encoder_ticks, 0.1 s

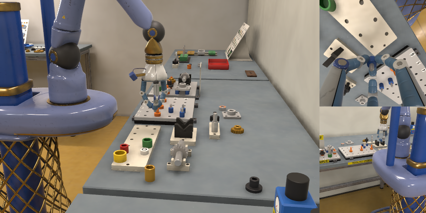R joints 27 14 23 129 -9 38 -106, 395 -40 90, 0 0 -100, -30 95 0, 14, tips 0 -16 146, 11 7 146, -13 7 146. Torso joints 530. Base. Camera 578 -1182 446, -14 94 -30, 99 14 -1
2361,2203,2307,3520,1947,2485,846,14,0,-16,146,11,7,146,-13,7,146,530,0,0,2048

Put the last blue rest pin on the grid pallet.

2301,2216,2309,3499,1945,2490,964,0,0,-2,138,-8,-5,133,4,-4,134,530,0,0,2048
